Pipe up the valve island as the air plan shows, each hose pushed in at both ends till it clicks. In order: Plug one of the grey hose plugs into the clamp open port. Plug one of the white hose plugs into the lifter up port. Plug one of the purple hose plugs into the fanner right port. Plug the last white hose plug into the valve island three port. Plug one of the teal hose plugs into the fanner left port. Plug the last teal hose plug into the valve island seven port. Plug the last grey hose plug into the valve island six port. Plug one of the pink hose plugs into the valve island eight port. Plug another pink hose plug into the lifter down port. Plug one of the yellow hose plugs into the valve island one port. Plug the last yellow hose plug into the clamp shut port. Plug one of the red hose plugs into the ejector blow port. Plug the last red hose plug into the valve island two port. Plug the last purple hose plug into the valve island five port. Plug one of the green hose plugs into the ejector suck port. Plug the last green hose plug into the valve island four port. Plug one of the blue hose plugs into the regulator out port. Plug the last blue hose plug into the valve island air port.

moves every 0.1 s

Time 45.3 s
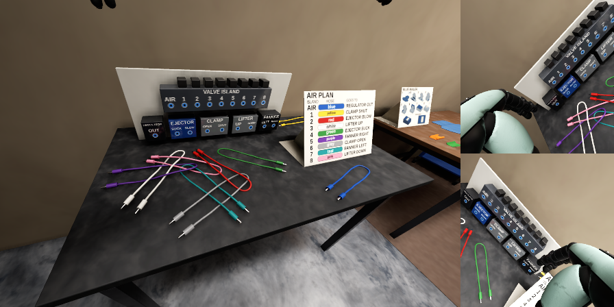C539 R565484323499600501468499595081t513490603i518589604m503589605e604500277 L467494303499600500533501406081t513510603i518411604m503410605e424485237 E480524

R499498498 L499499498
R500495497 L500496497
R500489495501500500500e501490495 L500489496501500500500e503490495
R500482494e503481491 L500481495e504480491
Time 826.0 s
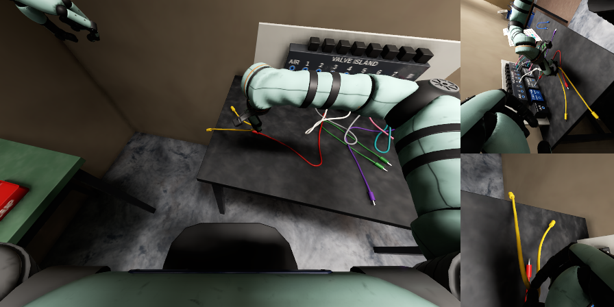C559 R524600333533593482471528592000t514530592i516543592m505538553e589549305 L429535337501591542400501500012t514478590i514443591m506464562e377535269 E500552

R507519481496500499500
R507520481497500500500
R506520482497500500500
R506520483497500499500
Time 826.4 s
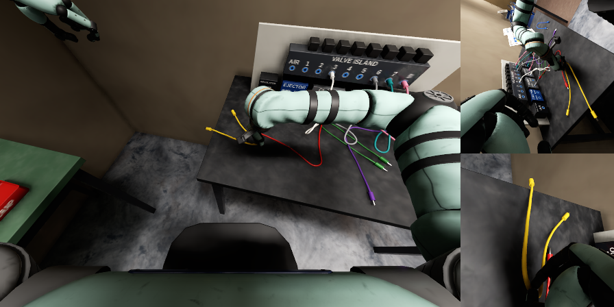C559 R527609325534591478471533590000t514530592i516543592m505538553e592554303 L429535337501591542400501500012t514478590i514443591m506464562e377535269 E500552

R506520483498500499500
R506520483498500499500
R506520483497500499500
R506520483
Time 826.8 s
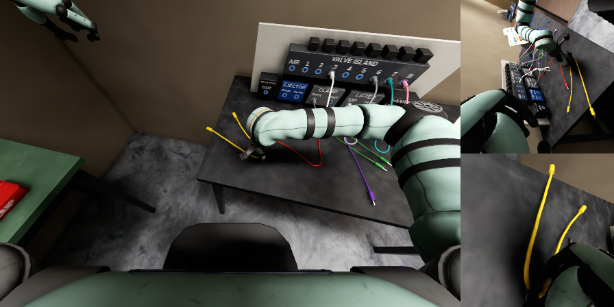C559 R529619318535590474472537589000t514530592i516543592m505538553e593559302 L429535337501591542400501500012t514478590i514443591m506464562e377535269 E500552

R505518484498500500500
R505515487
R504512490
R503509492e502512496
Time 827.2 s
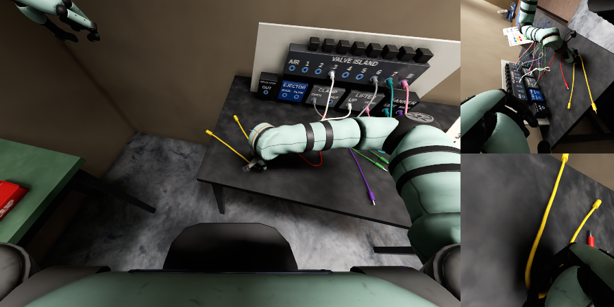C559 R531627312535589473472538588000t514530592i516543592m505538553e595564300 L429535337501591542400501500012t514478590i514443591m506464562e377535269 E500552

R502504495
R501500498
hold
hold
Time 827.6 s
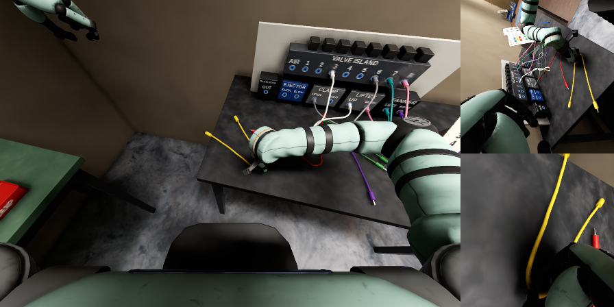C559 R531628311535589473472538588000t514530592i516543592m505538553e595566299 L429535337501591542400501500012t514478590i514443591m506464562e377535269 E500552

hold
hold
R500499500
hold
hold
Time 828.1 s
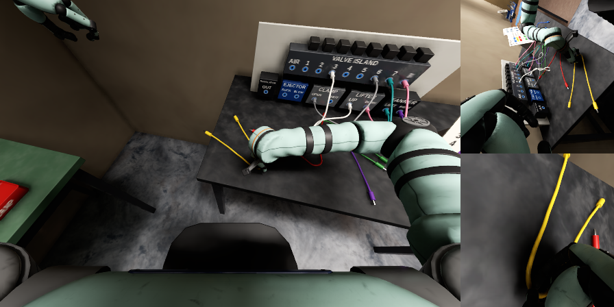C559 R531628311535589473472538588000t514530592i516543592m505538553e595566299 L429535337501591542400501500012t514478590i514443591m506464562e377535269 E500552

hold
R501499499 L508508500500496500500t500501500i500499500
L515518502500492500500
L521527503501488499500
